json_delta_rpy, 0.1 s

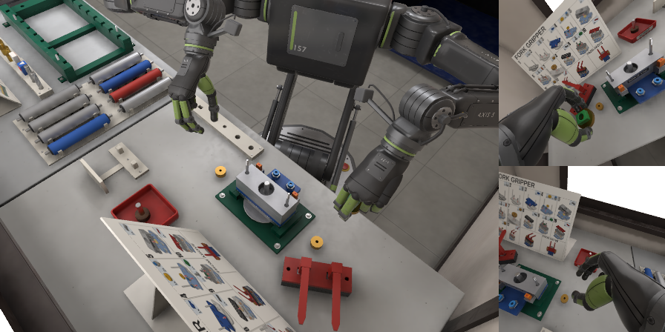R 456 -161 167, 18 40 -90, 91 -42 0, 29, tips 15 25 124, 24 69 125, 7 69 125, -10 40 66, -22 39 60. L 519 176 132, -1 0 -100, -91 41 1, 35, tips 15 -21 124, 24 -71 125, 6 -71 125, -10 -42 56, -22 -42 51. Base. Camera 931 105 757, -55 -19 -81, -34 94 1

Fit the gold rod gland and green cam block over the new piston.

{"right": {"grip": 0.31}, "left": {"position": {"x": 0.5, "y": -20.9, "z": 9.5}, "grip": 0.21}}
